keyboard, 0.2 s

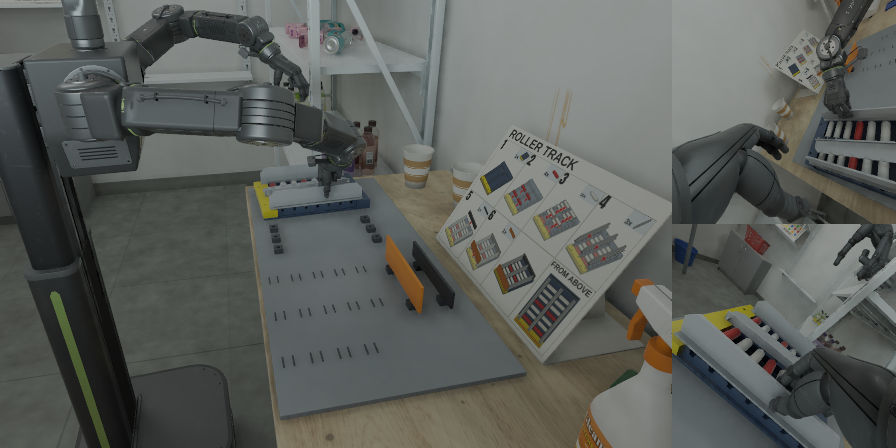R -27 476 1097, -6 99 9, -29 -10 95, 3, tips 13 30 106, 21 46 106, 5 46 106, -8 35 52, -18 33 47. L -126 287 1317, 8 100 -3, -94 9 33, 57, tips 13 -4 105, 20 -75 106, 5 -74 106, -8 -34 55, -18 -32 50. Base. Camera 541, 0 46 89, 100 0 0

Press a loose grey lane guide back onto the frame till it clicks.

R> z4 thumb 0 -2 0 index 0 3 -1 middle 0 1 0 L> x12 thumb 0 -10 0 index 0 4 0 middle 0 6 -1 ring 0 -1 0 little 0 -1 -2
